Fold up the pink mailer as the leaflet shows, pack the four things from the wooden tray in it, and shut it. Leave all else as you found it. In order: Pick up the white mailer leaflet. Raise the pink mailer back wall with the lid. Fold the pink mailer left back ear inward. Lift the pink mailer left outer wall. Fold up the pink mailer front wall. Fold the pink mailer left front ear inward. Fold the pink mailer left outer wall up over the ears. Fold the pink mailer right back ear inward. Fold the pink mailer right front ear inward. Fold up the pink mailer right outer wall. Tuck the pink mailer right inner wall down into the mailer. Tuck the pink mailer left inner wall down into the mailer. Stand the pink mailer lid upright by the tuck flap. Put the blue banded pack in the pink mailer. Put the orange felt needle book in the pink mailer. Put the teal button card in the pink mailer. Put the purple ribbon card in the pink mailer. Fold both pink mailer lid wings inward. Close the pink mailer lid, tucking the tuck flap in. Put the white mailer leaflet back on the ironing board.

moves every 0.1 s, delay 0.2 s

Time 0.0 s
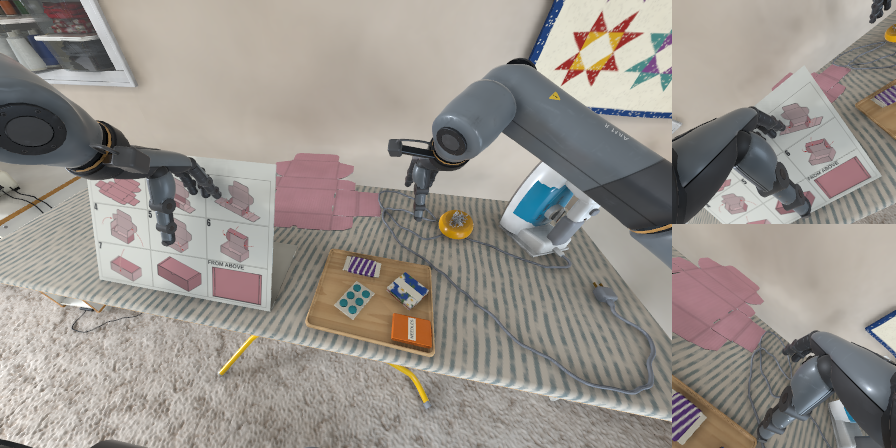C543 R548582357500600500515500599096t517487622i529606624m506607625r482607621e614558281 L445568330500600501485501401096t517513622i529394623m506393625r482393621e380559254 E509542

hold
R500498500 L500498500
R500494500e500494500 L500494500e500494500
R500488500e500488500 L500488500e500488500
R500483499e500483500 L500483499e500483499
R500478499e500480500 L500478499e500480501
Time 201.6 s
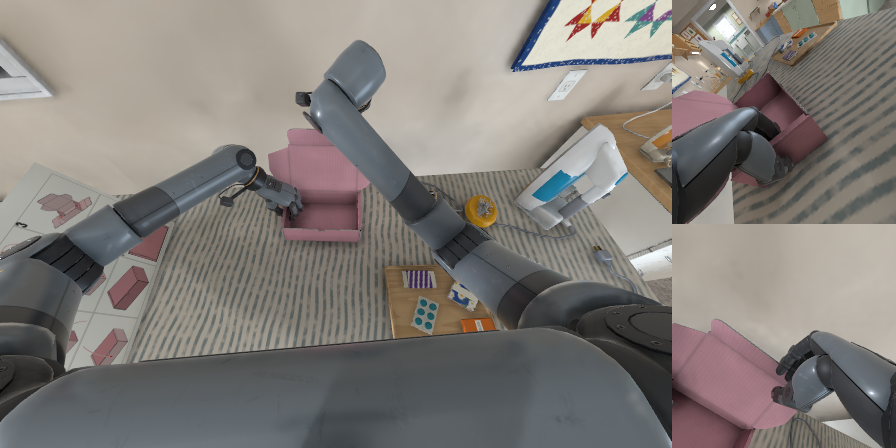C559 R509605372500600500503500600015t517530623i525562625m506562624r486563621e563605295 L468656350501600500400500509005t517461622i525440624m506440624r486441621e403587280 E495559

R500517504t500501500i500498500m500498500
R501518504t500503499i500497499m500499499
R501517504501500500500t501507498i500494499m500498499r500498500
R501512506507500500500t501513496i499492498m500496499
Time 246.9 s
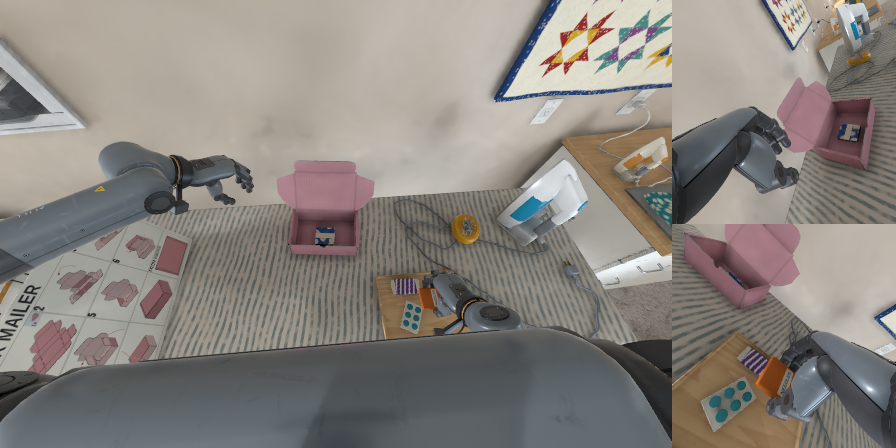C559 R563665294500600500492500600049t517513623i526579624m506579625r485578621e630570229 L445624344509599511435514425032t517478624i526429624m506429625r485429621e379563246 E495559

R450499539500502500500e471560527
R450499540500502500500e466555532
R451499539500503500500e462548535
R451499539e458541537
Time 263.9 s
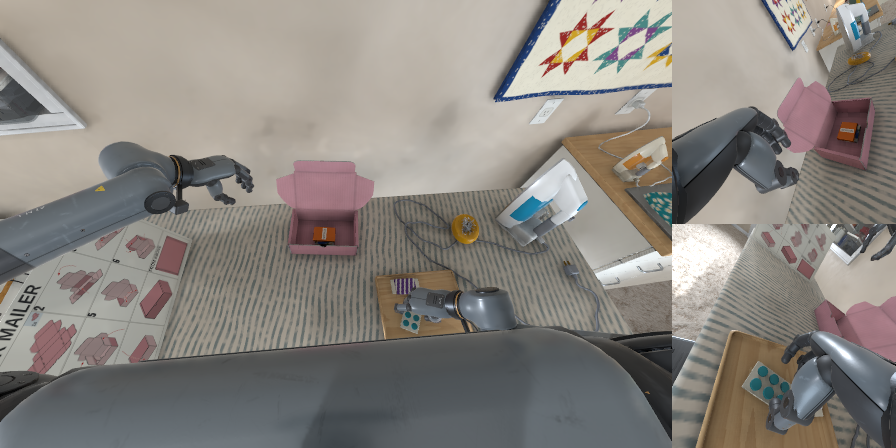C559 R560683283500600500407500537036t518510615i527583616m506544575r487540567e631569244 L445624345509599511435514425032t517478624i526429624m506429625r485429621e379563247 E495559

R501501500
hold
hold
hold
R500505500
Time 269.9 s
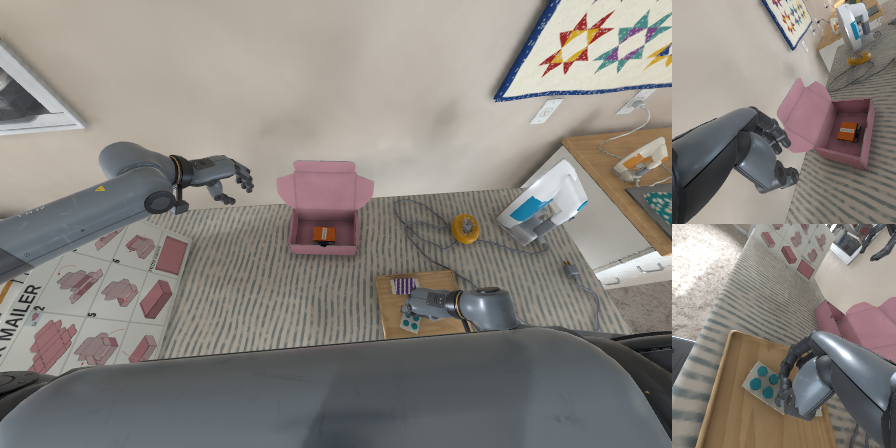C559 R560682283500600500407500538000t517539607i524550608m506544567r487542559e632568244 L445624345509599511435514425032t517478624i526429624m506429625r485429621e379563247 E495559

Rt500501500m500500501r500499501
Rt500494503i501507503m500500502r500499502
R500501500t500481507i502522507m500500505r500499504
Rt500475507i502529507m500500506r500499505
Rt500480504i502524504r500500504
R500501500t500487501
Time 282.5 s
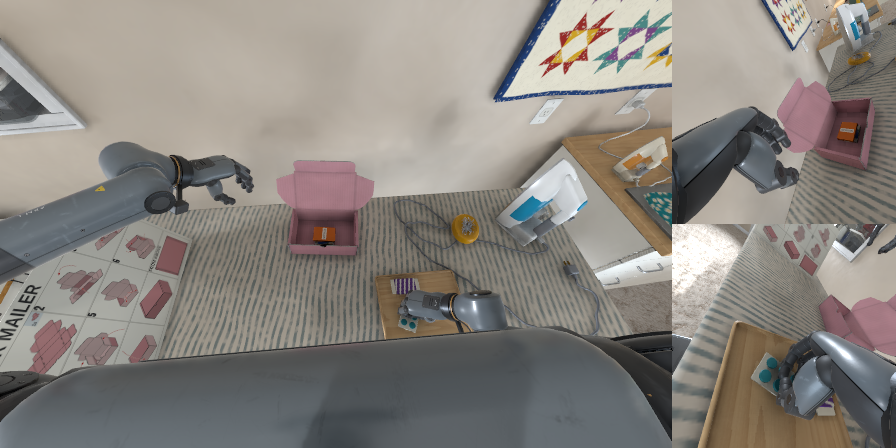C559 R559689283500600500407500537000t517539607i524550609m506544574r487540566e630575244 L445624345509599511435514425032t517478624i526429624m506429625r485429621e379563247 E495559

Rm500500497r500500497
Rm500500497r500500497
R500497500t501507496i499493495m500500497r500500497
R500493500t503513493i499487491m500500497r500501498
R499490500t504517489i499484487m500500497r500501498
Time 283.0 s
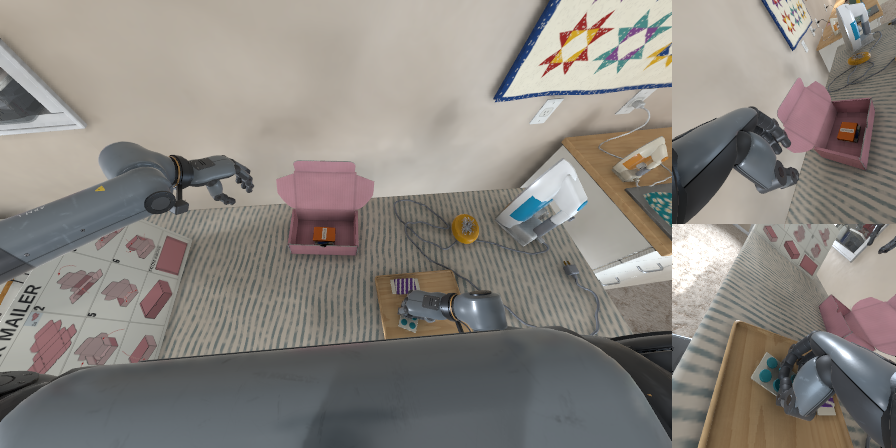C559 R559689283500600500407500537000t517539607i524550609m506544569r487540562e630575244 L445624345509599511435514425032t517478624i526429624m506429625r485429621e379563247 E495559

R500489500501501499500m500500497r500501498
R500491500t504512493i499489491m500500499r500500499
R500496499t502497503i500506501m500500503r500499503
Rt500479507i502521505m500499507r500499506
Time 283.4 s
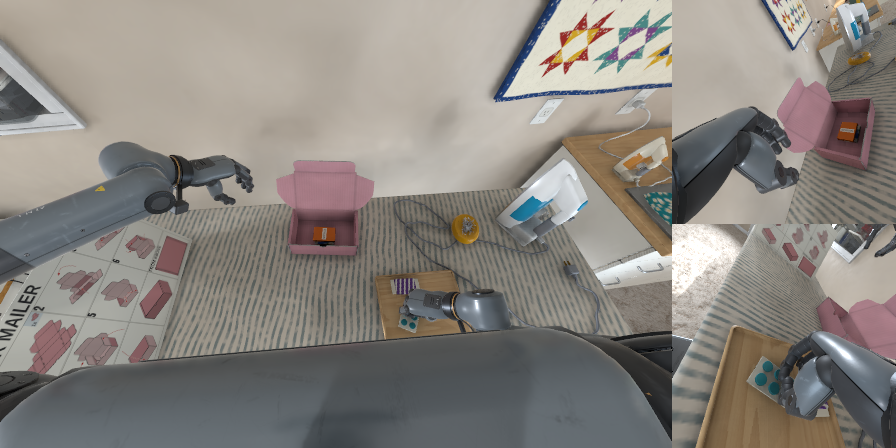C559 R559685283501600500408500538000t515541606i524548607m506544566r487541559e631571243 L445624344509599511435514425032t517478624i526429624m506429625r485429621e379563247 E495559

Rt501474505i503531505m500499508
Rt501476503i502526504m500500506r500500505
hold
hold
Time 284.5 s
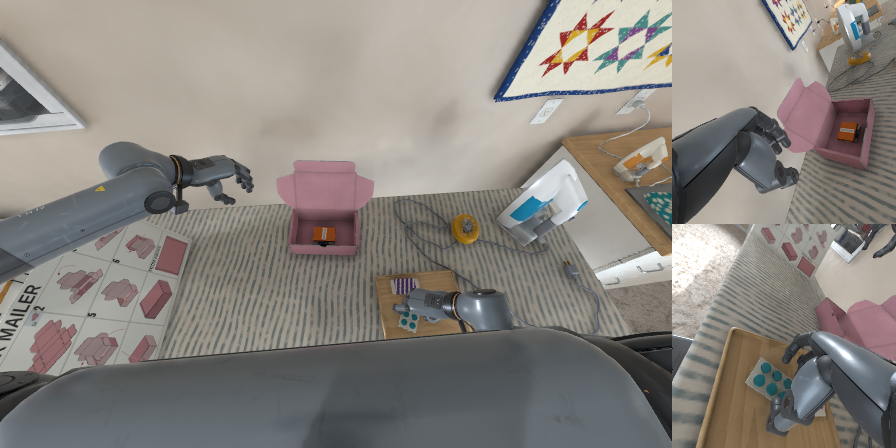C559 R559685283501600501408500538034t517512612i527581613m506544575r487540567e631571243 L445624345509599511435514425032t517478624i526429624m506429625r485429621e379563247 E495559

R498511501
R499511500
hold
R500502500
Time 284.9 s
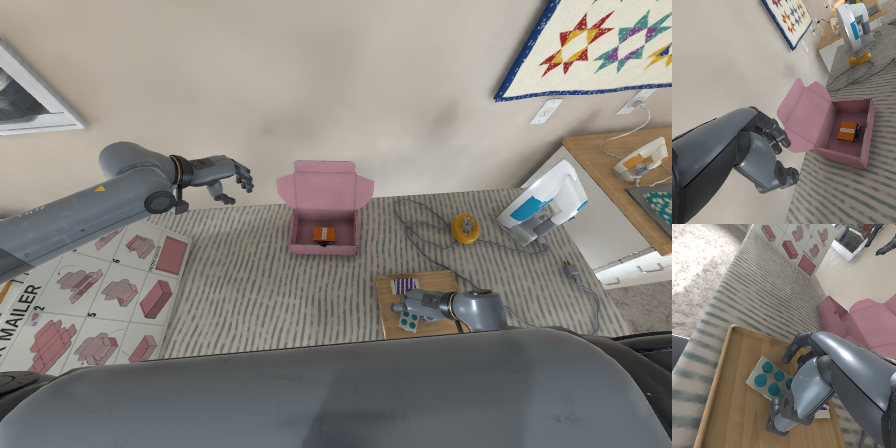C559 R559688284501600500408500538034t517512612i527581613m506544575r487540567e630575244 L445624345509599511435514425032t517478624i526429624m506429625r485429621e379563247 E495559

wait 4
R500501500
hold
R500501500
hold
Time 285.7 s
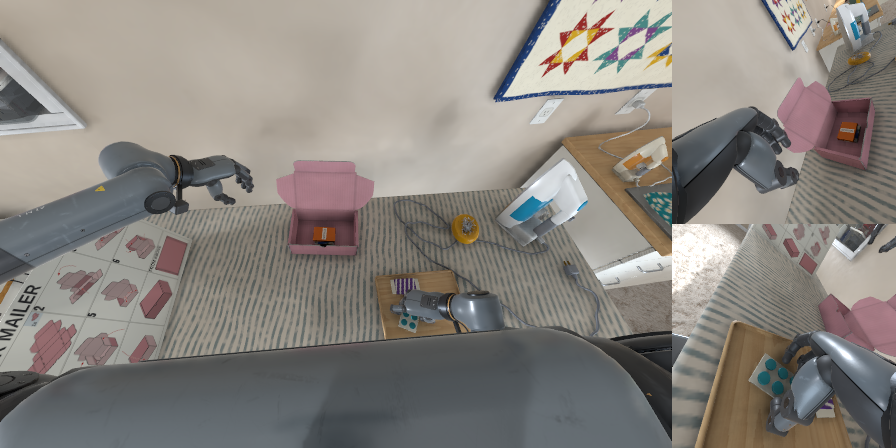C559 R558690284500600501408500538034t517512612i527581613m506544575r487540567e630576244 L445624345509599511435514425032t517478624i526429624m506429625r485429621e379563247 E495559

Rt500502497i500498497
Rt500502500i500498500m500500499r500500499
R500501500t500504499i500495499m500500497r500500497
R500501500t500504499i500496499
Rm500500497r500500497
R500501500m500500497r500500497
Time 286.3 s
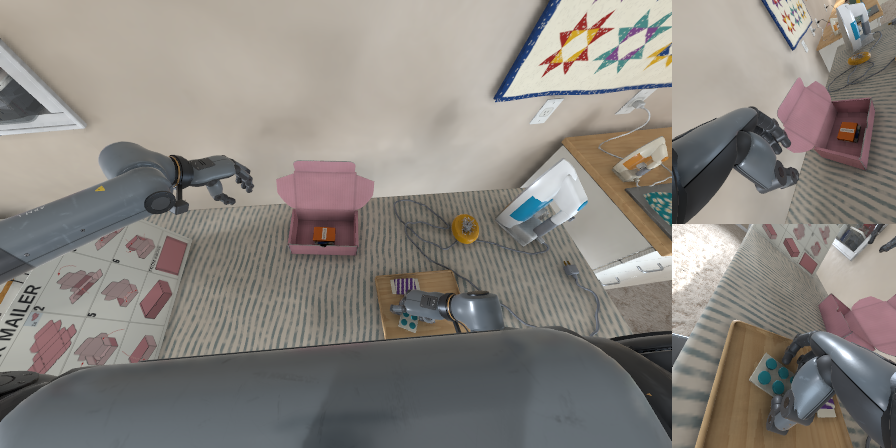C559 R559690284501600501408500538029t517515611i527577612m506544573r487540565e629576244 L445624345509599511435514425032t517478624i526429624m506429625r485429621e379563247 E495559

R500501500m500500497r500500497
R500501500m500500497r500500497
Rm500500497r500500497
R500502500m500500497r500501498
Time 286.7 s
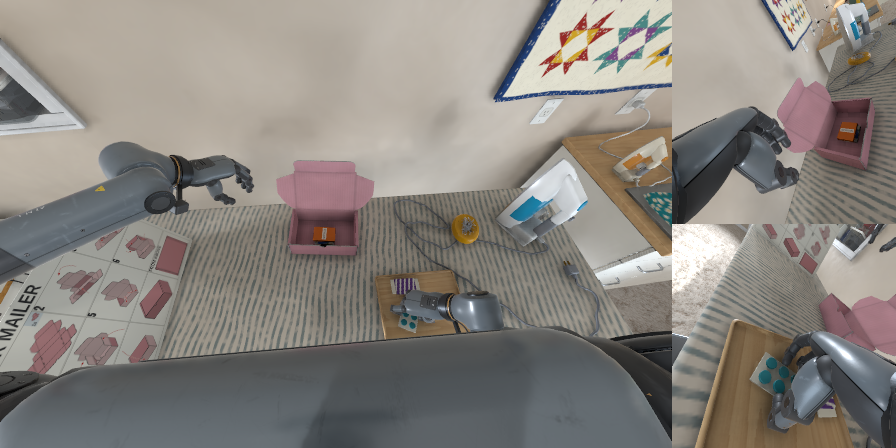C559 R559690284500600501408500538027t517516610i527576610m506544569r487540561e629577244 L445624345509599511435514425032t517478624i526429624m506429625r485429621e379563247 E495559

Rm500500497
R500501499m500501498r500501499
Rt500501500i500501500m500501500r500501500
Rt501500500m500500502r500500501
R500501500t500499500i500502500m500499503r500500502
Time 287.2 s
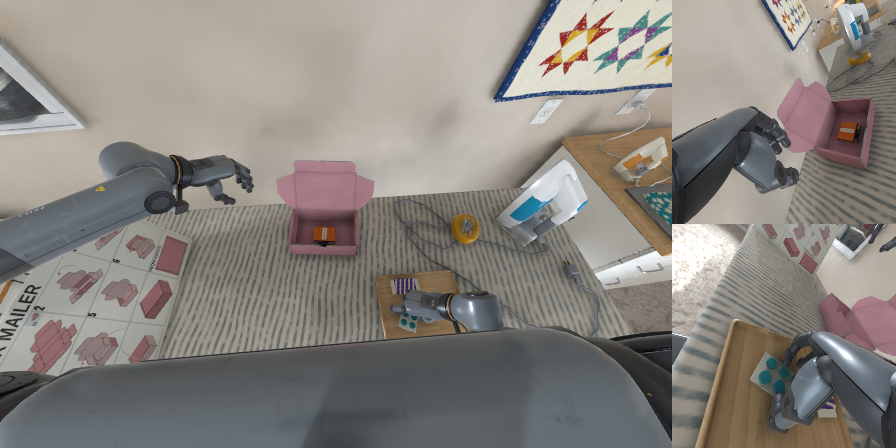C559 R558691284500600501408500538028t517516610i527576610m506545565r487542559e629577243 L445624345509599511435514425032t517478624i526429624m506429625r485429621e379563247 E495559

Rt500502498i500499498m500499503r500499503
Rt500504498i500496498m500500501r500500501
Rm500500499r500500499
R500501500t501505499m500501498r500501498
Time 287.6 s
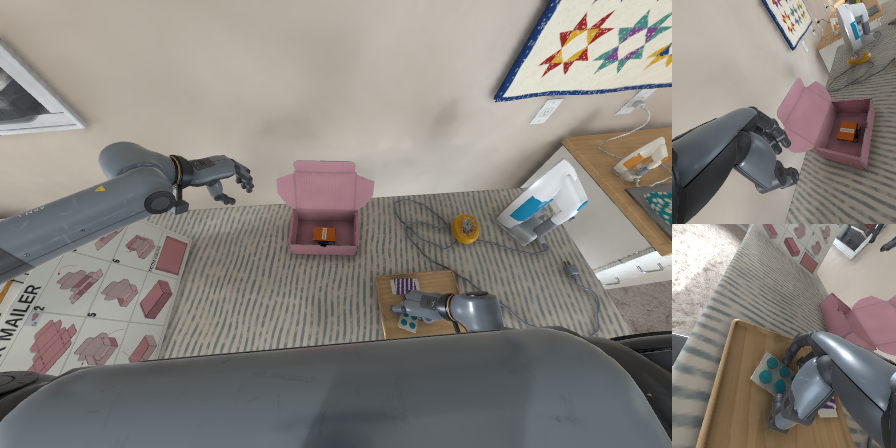C559 R558691284501600501408500538027t517516608i527576609m506544569r487541561e629577244 L445624345509599511435514425032t517478624i526429624m506429625r485429621e379563247 E495559

Ri500496499m500500498r500501498
Rm500500498
Rr500500499
R500501500
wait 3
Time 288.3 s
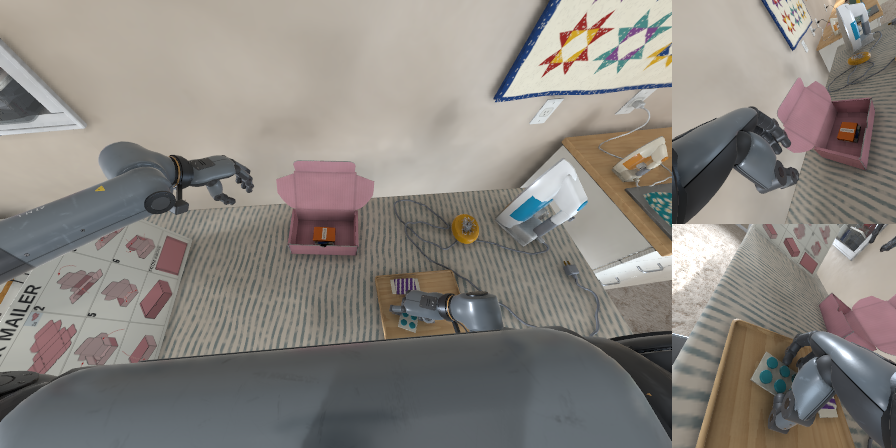C559 R558691284500600501408500538027t517516608i527576608m506544566r487542558e629577243 L445624345509599511435514425032t517478624i526429624m506429625r485429621e379563247 E495559

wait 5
R500498500
R500495500
R500493500
R500491500
R500490500
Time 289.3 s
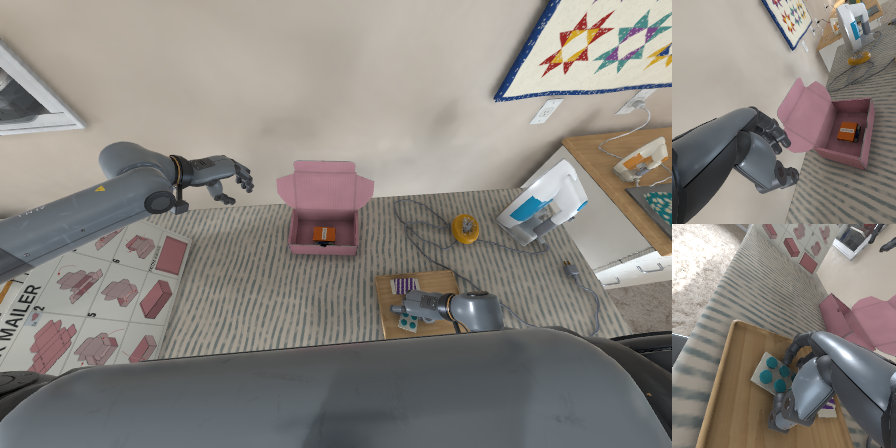C559 R558690284501600501408500538027t517516608i527576609m506544566r487542558e630575244 L445624345509599511435514425032t517478624i526429624m506429625r485429621e379563247 E495559

R500490500
R500490500
R500491500
R500495500
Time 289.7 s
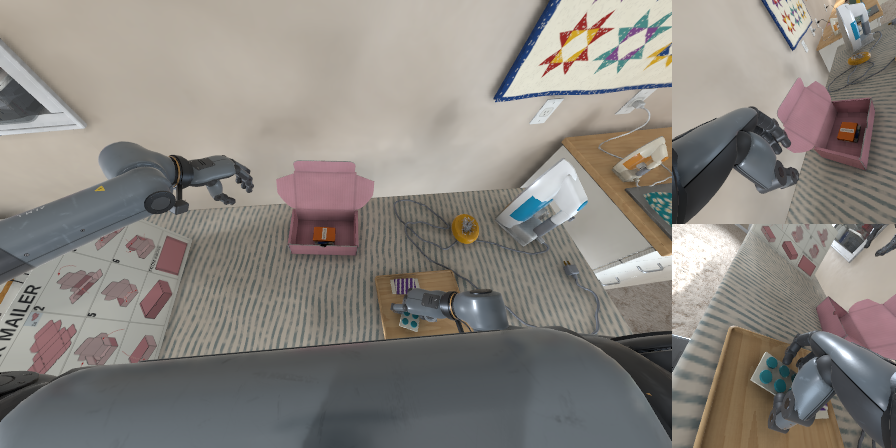C559 R559685284501600501408500538027t517516608i527576609m506544566r487542558e631572244 L445624345509599511435514425032t517478624i526429624m506429625r485429621e379563247 E495559

R500498499
hold
R500500500
R498497503
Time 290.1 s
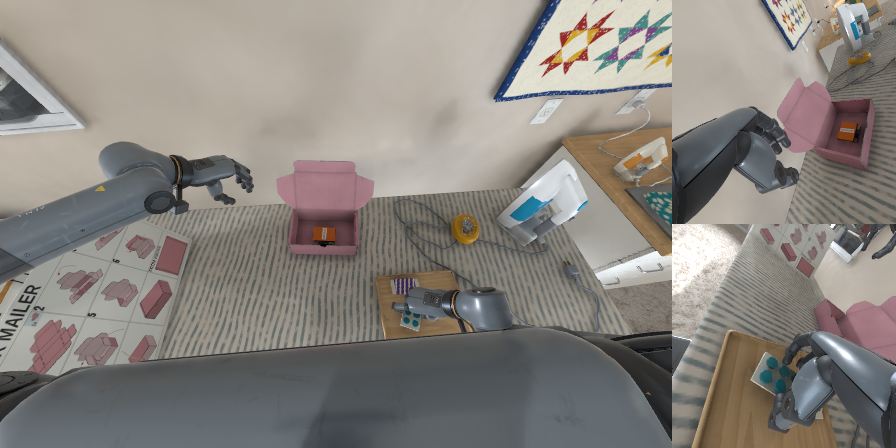C559 R559683284501600501408500538027t517516608i527576609m506544566r487542558e631570244 L445624345509599511435514425032t517478624i526429624m506429625r485429621e379563247 E495559

R486484514500502500500
R474471527500506500500
R466472535500512500500
R463481538500517501500
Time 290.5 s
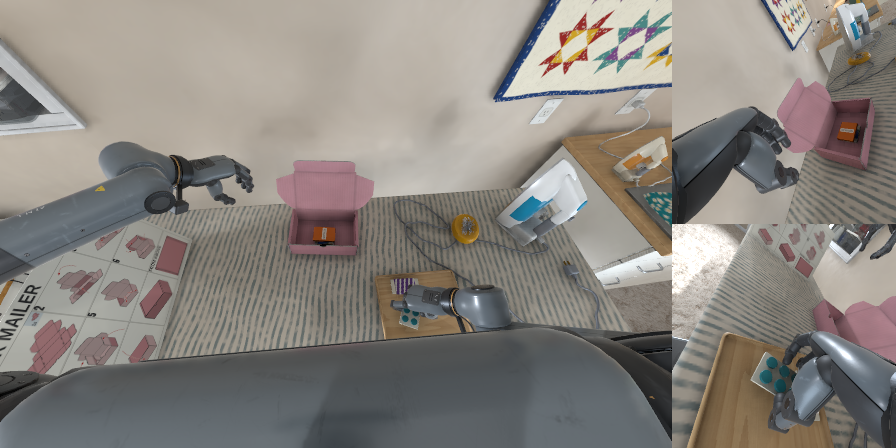C559 R554679288501600501409500541027t517517608i527576609m506544566r487542558e631568250 L445624345509599511435514425032t517478624i526429624m506429625r485429621e378563247 E495559

R461489540500522501500
R460495541500525500500
R459497542500526500500e472551515
R458497543501526500500e465550518
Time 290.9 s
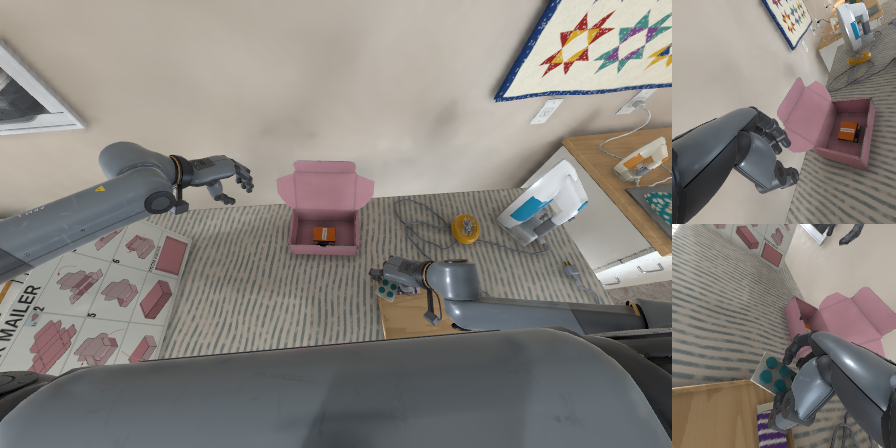C560 R538671305500600500424500564027t517517608i527576609m506544566r487542558e626582256 L445624344509599511435514425032t517478624i526429624m506429625r485429621e379563246 E495559

R458497543501526500500
R458497543500526500500
R458497543501526500500
R459497542501525500500
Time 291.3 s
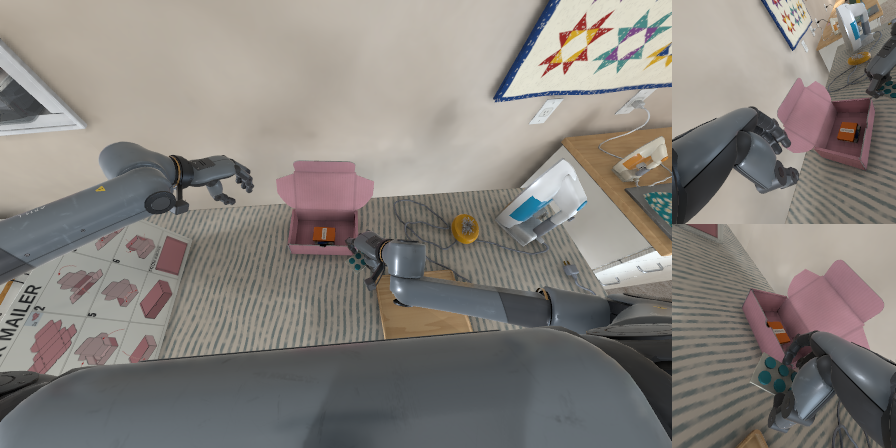C559 R520671323500600499454501589027t517517608i527576609m506544566r487542558e607604265 L445624344509599511435514425032t517478624i526429624m506429625r485429621e379563247 E495559

R460498541501526500500e437524525
R462501539501525500500
R473513528501517500500
R486526514500508500500
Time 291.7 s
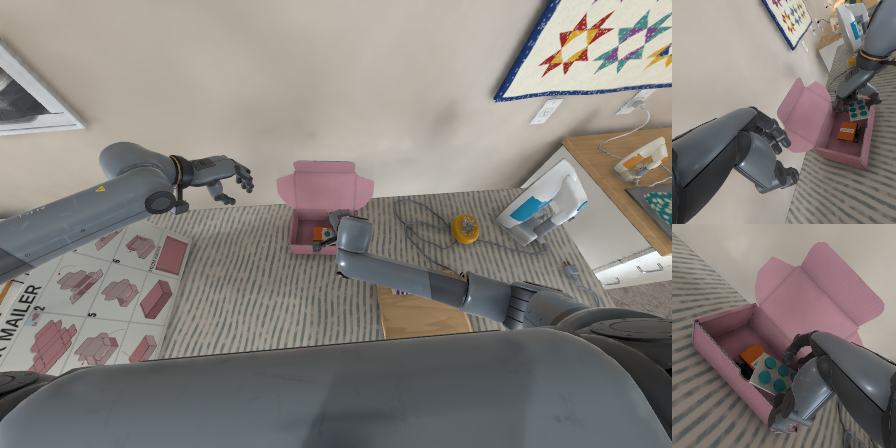C559 R502669342500600499491501600027t517517608i527576609m506544566r487542558e580614275 L445624345509599511435514425032t517478624i526429624m506429625r485429621e379563247 E495559

R496531505501503500500
R501530500
R502523499
R501514500
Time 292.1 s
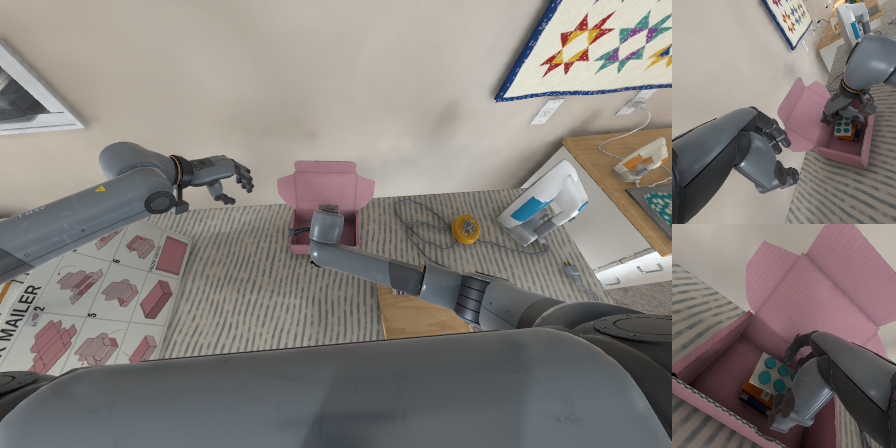C560 R496680348500600499503501600027t517517608i527576609m506544566r487542558e571616276 L445624344509599511435514425032t517478624i526429624m506429625r485429621e379563246 E495559

hold
R500502500
hold
hold
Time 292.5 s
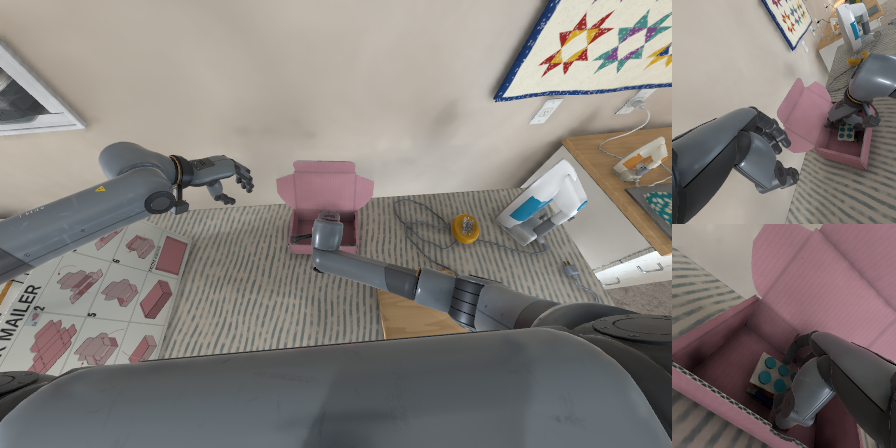C559 R496685348500600500503500600027t517517608i527576609m506544566r487542558e570617275 L445624344509599511435514425032t517478624i526429624m506429625r485429621e379563247 E495559

hold
hold
R500499500t501502500i500498500
R501497500500501500500t501500500i500499500
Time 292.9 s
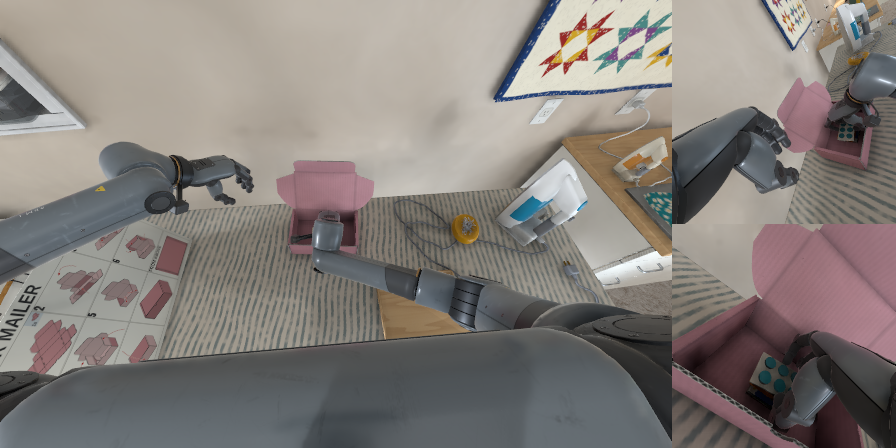C559 R496685348500600500503500600027t517517608i527576609m506544566r487542558e570617276 L445624345509599511435514425032t517478624i526429624m506429625r485429621e379563247 E495559

R501496500t500499500i500501500
R500495500
R500494500t499498500e503498504
R501492500t499493506i500507507m500500504r500499504
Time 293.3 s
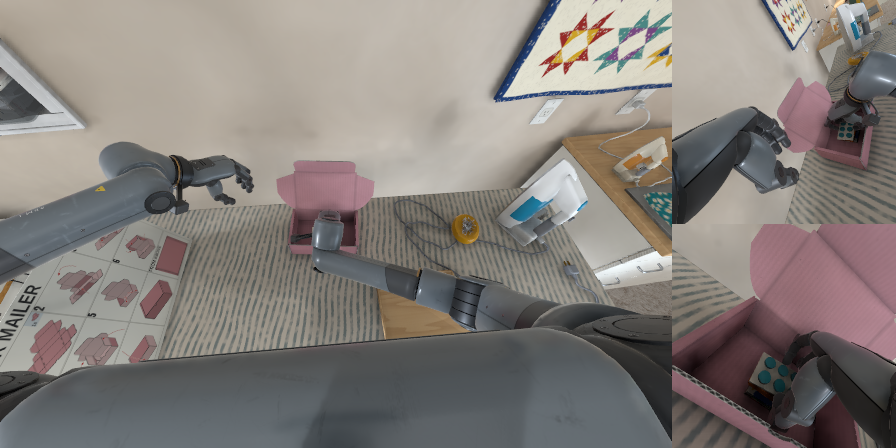C559 R497684348500600500503500600027t518516608i527576609m506544566r487542558e571617275 L445624345509599511435514425032t517478624i526429624m506429625r485429621e379563247 E495559

R500482501t500492509i500506508m500500506r500499505
R500471500i500504506m500500506r500499506
R500462500i500502503m500500505r500499504
R504460497t500502497i500499498m500500504r500499503
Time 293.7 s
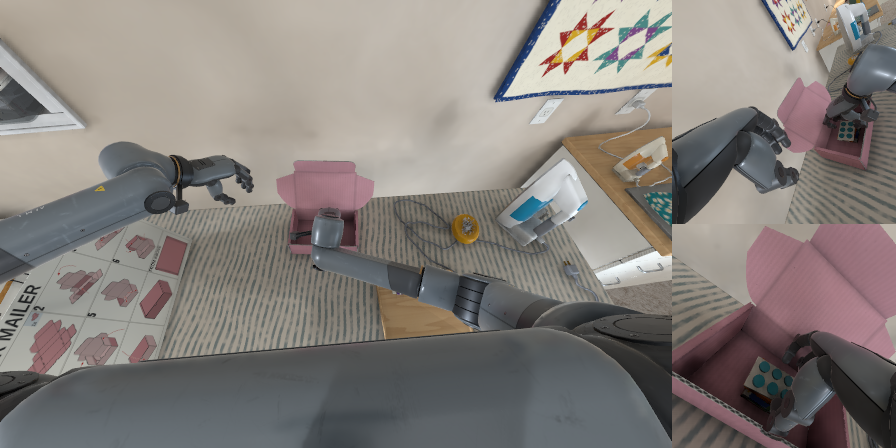C560 R497677348500600500503500600038t517509615i527583616m506544570r487541563e573616276 L445624344509599511435514425032t517478624i526429624m506429625r485429621e379563246 E495559

R520476484t500504499i500497499m500500502e525498491
R540495470t500502497i500499498m500500501r500500501e542498476
R550504463500499500500t500502499i500498500e549496466
R551506462t500499498i500500499e549491463
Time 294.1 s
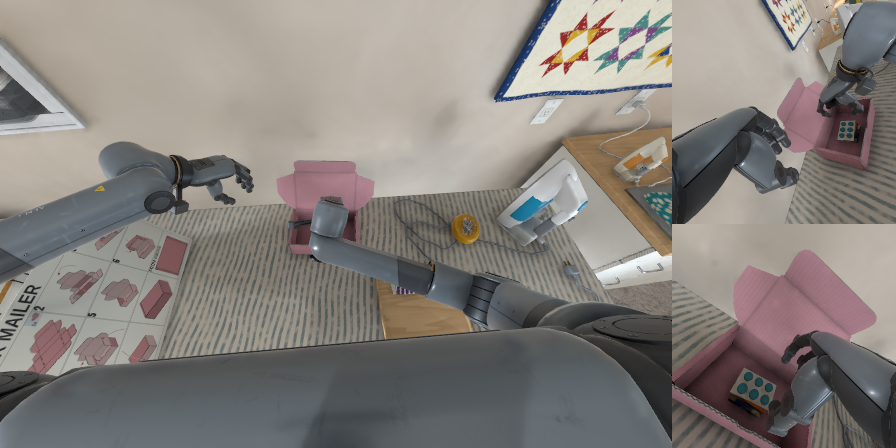C560 R503665343500600500503500600035t517511615i527582616m506544575r487540566e585615271 L445624344510599511435514425032t517478624i526429624m506429625r485429621e379563246 E495559

R550506462t500499499e546485462
R549506462499499499500i500501499e545479461
R548505463e543473462
R549505463e541467463
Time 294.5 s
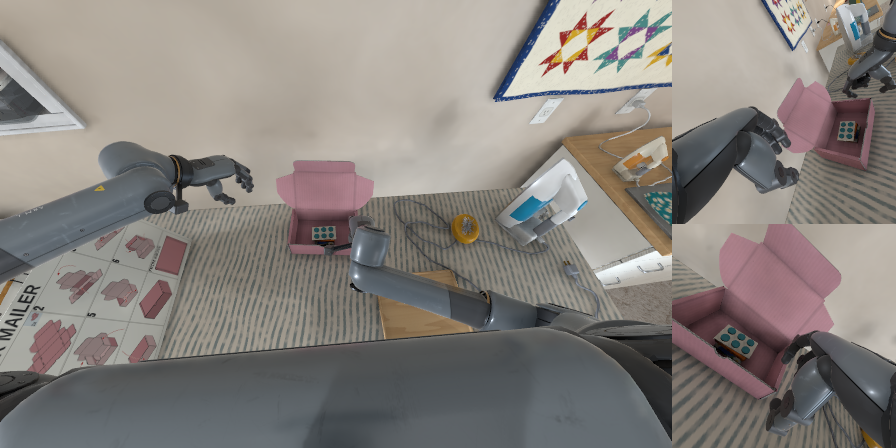C559 R524667327499600500502500600035t517511613i527581615m506544575r487540566e605609255 L445624345509599511435514425032t517478624i526429624m506429625r485429621e378563247 E495559

R548506463500499500500e537462465
R548509463e532459467
R545518465500499499500e523464471
R540527470e514473477
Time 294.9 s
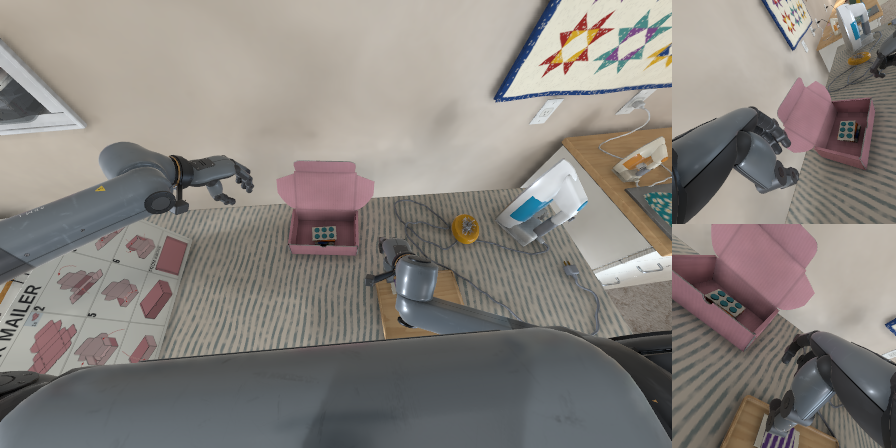C559 R546669311499600500501500600036t517511613i527582614m506544575r487540566e622592239 L445624344510599511435514425032t517478624i526429624m506429625r485429621e379563247 E495559

R529531478
R517529487
R507518495
hold
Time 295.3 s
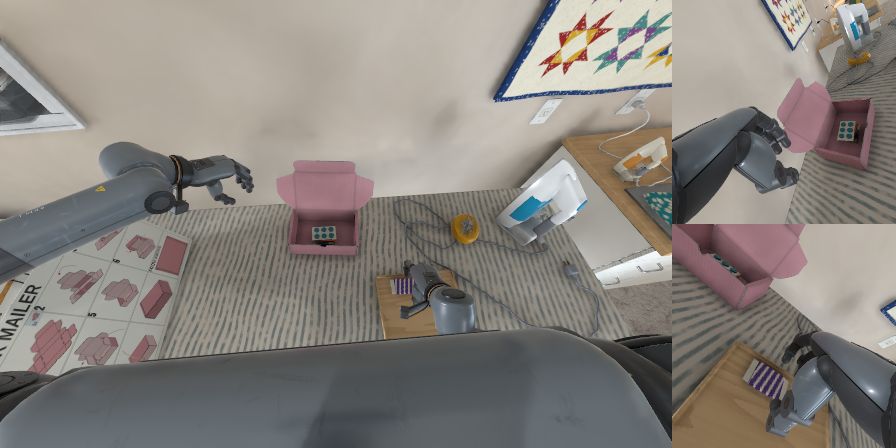C559 R561680299500600500500500600036t517511613i527582614m506544575r487540566e624586231 L445624345509599511435514425032t517478624i526429624m506429625r485429621e379563247 E495559

hold
hold
hold
R499498500494499500500
R498496500487498500500
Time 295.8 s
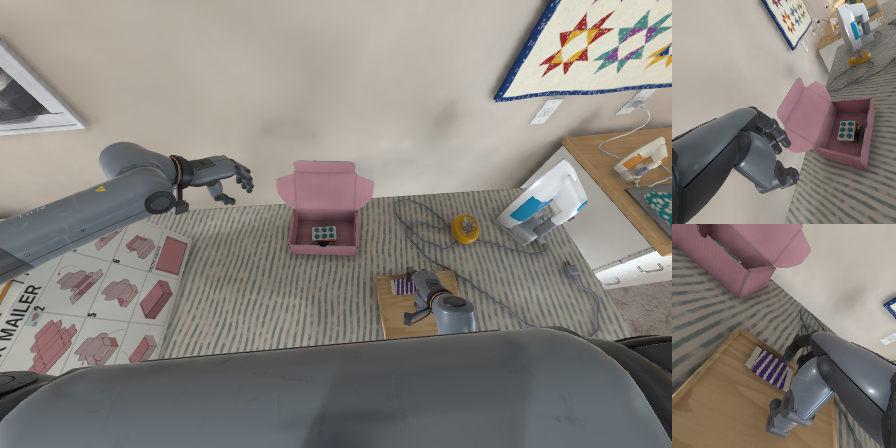C559 R562683298500600500501500600036t517511613i527582614m506544575r487540566e624587231 L445624345509599511435514425032t517478624i526429624m506429625r485429621e379563247 E495559

R498495500485497500500
R498496500486497500500
R499502499488498500500
R500507499491499500500
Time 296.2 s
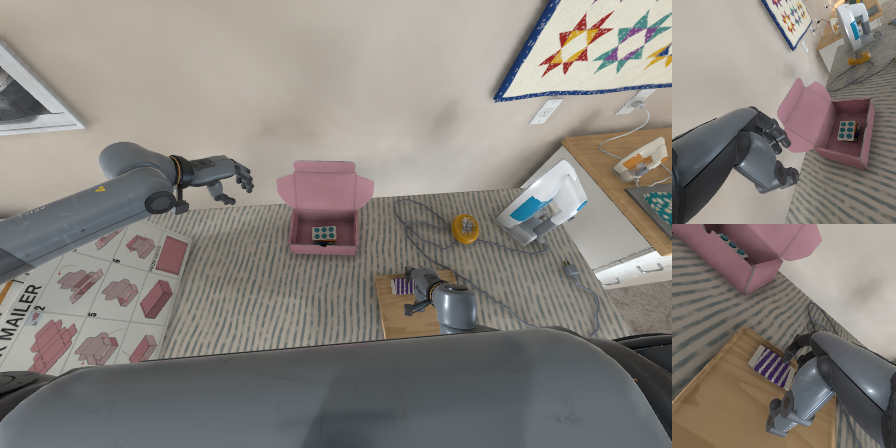C559 R561682297500598482497518598036t517510613i527582614m506544575r487540566e626583239 L445624345509599511435514425032t517478624i526429624m506429625r485429621e379563247 E495559

R500505499
hold
hold
hold
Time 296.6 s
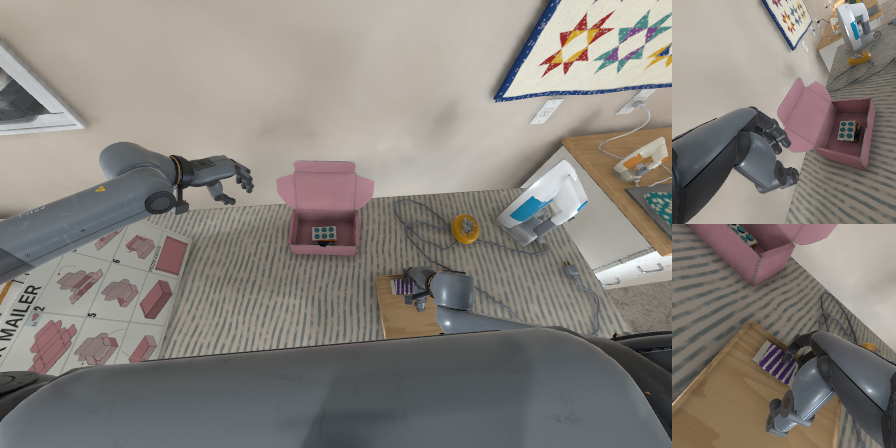C559 R561684297501596472496528596036t517510613i527582614m506544575r487540567e626584243 L445624344509599511435514425032t517478624i526429624m506429625r485429621e379563247 E495559

hold
R500503500
R500505500
R500505500
R500505500
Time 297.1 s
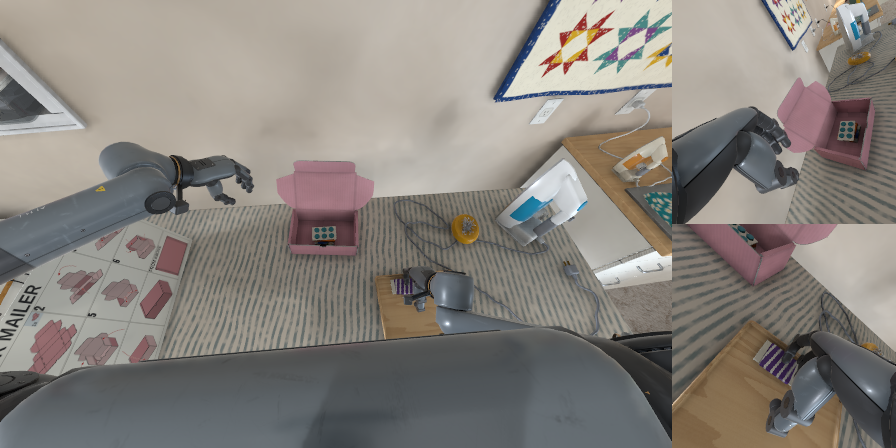C559 R561684297501596472496528596036t517511613i527582614m506544575r487540567e626585242 L445624345509599511435514425032t517478624i526429624m506429625r485429621e379563247 E495559

R500506500
R500499499
hold
hold
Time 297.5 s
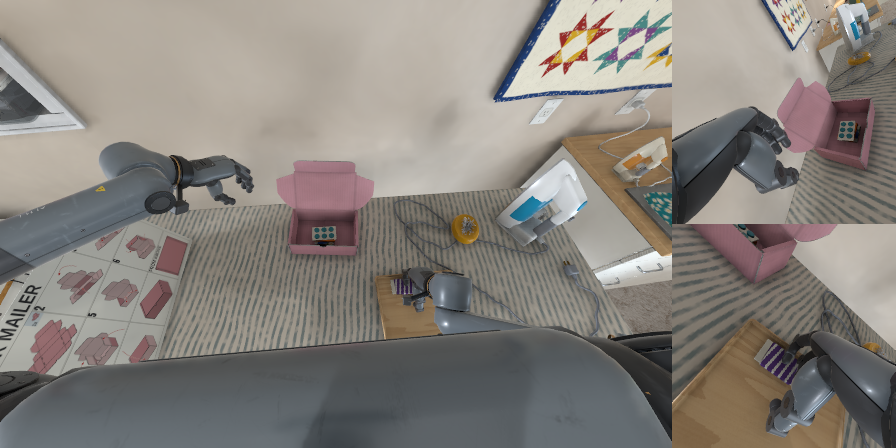C559 R561686297501596473496527596035t517511613i527580613m506544575r487540567e626585242 L445624345509599511435514425032t517478624i526429624m506429625r485429621e379563247 E495559

hold
hold
hold
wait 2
R500500497
